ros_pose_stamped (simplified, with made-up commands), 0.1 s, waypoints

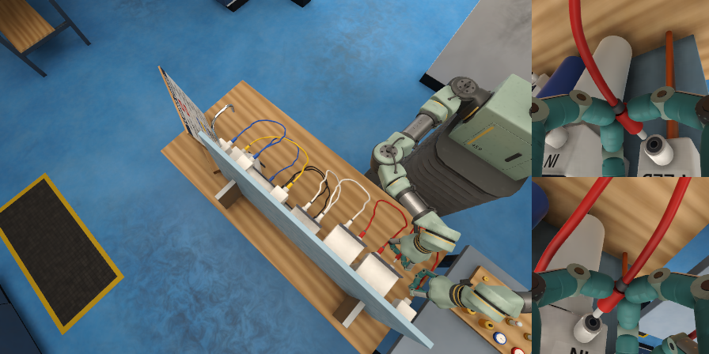R 584 -2 304, 17 7 -98, -2 100 6, 8, tips 0 -14 133, 8 8 132, -4 10 131. L 636 90 305, 16 -31 -94, 4 95 -31, 8, tips 0 14 133, 9 -8 132, -3 -10 131. Base. Camera 905 -279 1301, -20 -26 -94, -69 73 -5
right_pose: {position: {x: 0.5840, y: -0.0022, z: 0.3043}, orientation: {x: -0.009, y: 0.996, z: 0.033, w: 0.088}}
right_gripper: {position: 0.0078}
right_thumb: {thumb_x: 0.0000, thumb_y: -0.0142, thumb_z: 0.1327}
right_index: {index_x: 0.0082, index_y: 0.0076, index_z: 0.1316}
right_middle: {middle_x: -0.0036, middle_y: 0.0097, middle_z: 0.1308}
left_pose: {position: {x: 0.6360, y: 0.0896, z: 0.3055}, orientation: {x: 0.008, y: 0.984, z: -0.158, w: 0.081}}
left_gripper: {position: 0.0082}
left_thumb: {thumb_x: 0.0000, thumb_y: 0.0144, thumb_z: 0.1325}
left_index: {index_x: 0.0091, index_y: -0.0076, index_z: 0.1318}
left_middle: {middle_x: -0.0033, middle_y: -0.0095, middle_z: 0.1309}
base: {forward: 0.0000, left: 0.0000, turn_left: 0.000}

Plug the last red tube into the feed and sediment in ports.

right_pose: {position: {x: 0.5897, y: 0.0005, z: 0.3043}, orientation: {x: -0.008, y: 0.997, z: 0.034, w: 0.074}}
right_gripper: {position: 0.0000}
right_thumb: {thumb_x: 0.0000, thumb_y: -0.0021, thumb_z: 0.1255}
right_index: {index_x: -0.0018, index_y: -0.0015, index_z: 0.1226}
right_middle: {middle_x: 0.0025, middle_y: -0.0013, middle_z: 0.1228}
left_pose: {position: {x: 0.6432, y: 0.0936, z: 0.3055}, orientation: {x: 0.008, y: 0.984, z: -0.158, w: 0.081}}
left_gripper: {position: 0.0000}
left_thumb: {thumb_x: 0.0000, thumb_y: 0.0024, thumb_z: 0.1255}
left_index: {index_x: -0.0014, index_y: 0.0009, index_z: 0.1227}
left_middle: {middle_x: 0.0027, middle_y: 0.0016, middle_z: 0.1229}
base: {forward: 0.0001, left: 0.0006, turn_left: 0.000}
